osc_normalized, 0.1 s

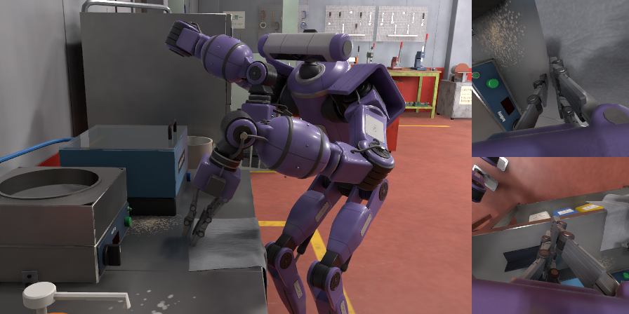R 454 50 96, 16 8 -98, 89 42 18, 0. L 778 160 24, 28 -29 -91, -64 65 -40, 11. Camera 1349 853 425, -69 -68 -25, -70 71 1

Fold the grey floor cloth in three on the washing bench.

[0.000, 0.000, 0.000, 0.000, 0.000, 0.000, 1.00, 0.074, -0.057, 0.001, -0.028, -0.028, -0.003, 0.83]
